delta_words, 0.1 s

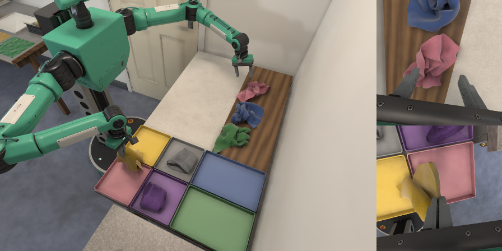R -285 831 495, -7 99 -14, -42 -16 -89, 2. L 333 852 1045, 28 95 -13, -86 31 40, 70. Base. Camera 1013, 0 79 61, 100 0 0

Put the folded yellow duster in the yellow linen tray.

R left 6 down 11 near 14 tipnear 3 tipleft 2 open 3 L right 0 tipaway 0 B500500500
